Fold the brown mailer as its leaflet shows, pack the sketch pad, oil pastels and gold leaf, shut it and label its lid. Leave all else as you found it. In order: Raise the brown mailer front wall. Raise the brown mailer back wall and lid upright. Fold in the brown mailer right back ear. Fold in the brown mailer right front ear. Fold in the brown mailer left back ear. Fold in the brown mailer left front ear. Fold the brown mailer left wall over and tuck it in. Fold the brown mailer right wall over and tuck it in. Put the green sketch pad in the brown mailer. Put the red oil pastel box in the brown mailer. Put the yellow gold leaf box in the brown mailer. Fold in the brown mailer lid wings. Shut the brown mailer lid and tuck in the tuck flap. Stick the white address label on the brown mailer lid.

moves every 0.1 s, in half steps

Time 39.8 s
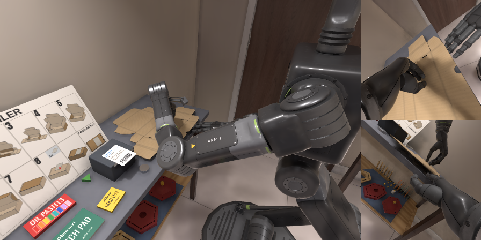C534 R541651433459591509411458520053t568579583i526641600m505653603r482644598l460621587e655619456 L492629440493600494469493405006t515464624i521443625m504443625r488442622l472440610e504595348

hold
Rt499500500
L500500500
R497500500 L500502500
Rt499500500 L500506500
R497498500 L502510499
Rt499500499 L502512499
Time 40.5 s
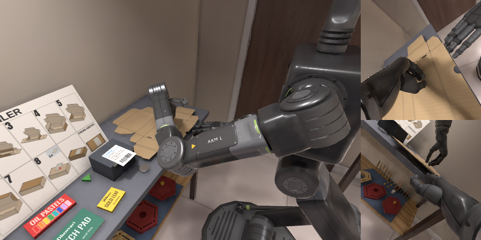C534 R540651433459591509411458520053t566579583i526641600m505653603r482644598l460621587e654619456 L492630440493600495469493405006t515464624i521443625m504443625r488442622l472440610e504595348

R497498500 L500512500
L497512500
Rt501500501 L499514498
R498498501 L499514498
R497498502t501500501 L499514498
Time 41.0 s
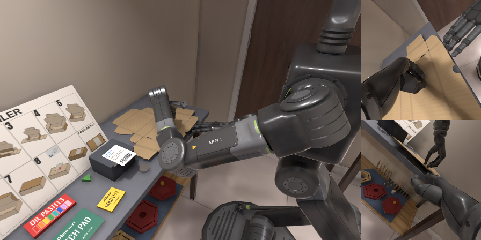C534 R540651434459591509411458520052t567579583i526641600m505652604r482644598l460621587e654619456 L492633440493600495469493405006t515464624i521444625m504443625r488442622l472440610e505596348

L499514498
Rr500501499 L500518497i500499501
R497496500 L500518497
L499518496
hold
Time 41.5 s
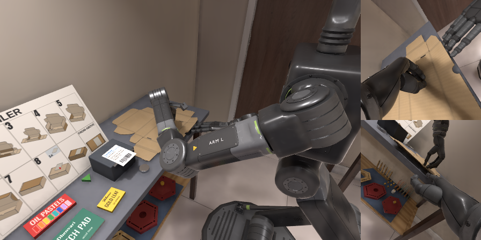C534 R540651434460591509411459520052t567579583i526641600m505650605r482643600l460621587e653619456 L492635441493600495469494405004t515464624i521446625m504443625r488442622l472440610e506597348

Li501496501
L496512495i501495502
hold
Li500494502
hold
R496492501 Li500493502
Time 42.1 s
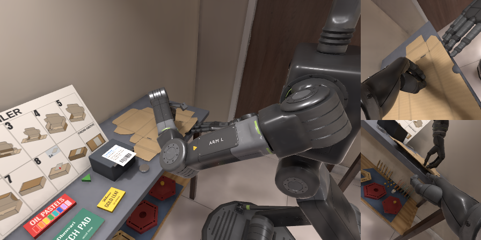C534 R540651434460591509411459520051t567579583i526641600m505650605r482643600l460621587e653619457 L492635441493600495469494405005t515464624i521446625m504443625r488442622l472440610e506597348

R494490502
R492486503500500500500t499500499 Li501492502
R492484503r501502498
R491480501500500497500t499500499 L499512496
R491478501501500494500m500504496 Li501492502
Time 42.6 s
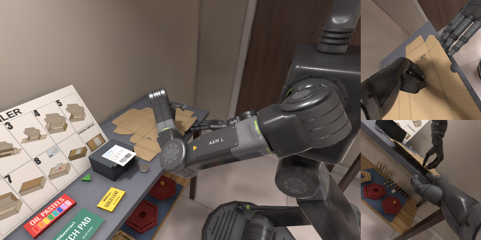C534 R539649434462592509411461521051t566579582i526641600m504649606r482642601l460621587e652619458 L492635441493600495469494405005t515464624i521444625m504443625r488442622l472440610e506597348

R490476503t501500501
R491478504499498496500
R491478504499498496500e478498521 Li500492503
R491480504501498494500t501500500m501505494r500503497
R492484503m501505494
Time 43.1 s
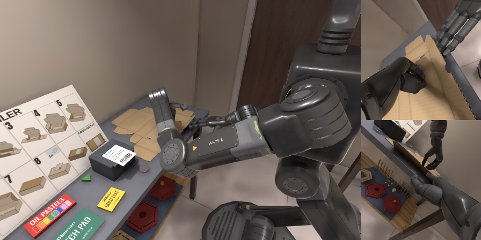C534 R537645435466594508409465521051t568579583i526641600m504648607r482642601l460621587e647620461 L492635441493600495469494405006t515464624i520444626m504443625r488442622l472440610e506597348

R492488503500498497500 Li501492502
Rm502506494
R496492501
hold
hold
R494492502t499500500m502506493r500502497
